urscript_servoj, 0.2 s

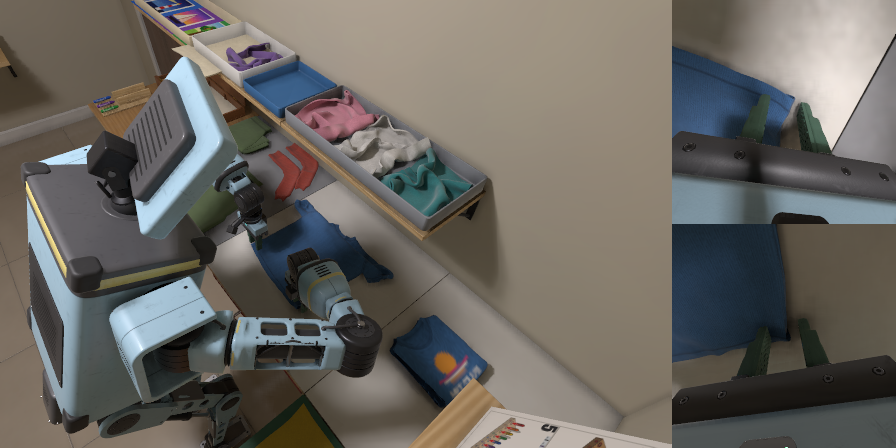R joints 104 41 -106 117 75 -72 -97, 386 -158 781, -7 3 -100, -7 -100 -3, 34. L joints 114 32 -117 112 81 -63 -98, 407 129 780, -5 -3 -100, 0 100 -3, 34. Torso joints 416. Base. Camera 63 -659 1831, 44 49 -75, 77 -64 3
servoj([1.8108, 0.7143, -1.8458, 2.0454, 1.3079, -1.2641, -1.6941]) # right
rq_move(176) # right
servoj([1.9893, 0.5557, -2.0486, 1.9529, 1.4109, -1.1016, -1.7145]) # left
rq_move(177) # left
set_torso([0.416])
set_base([0.000, 0.000, 0.0000])

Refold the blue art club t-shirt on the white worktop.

servoj([1.8038, 0.7124, -1.8486, 2.0397, 1.3009, -1.2589, -1.6955]) # right
servoj([1.9826, 0.5545, -2.0511, 1.9493, 1.4045, -1.0974, -1.7139]) # left
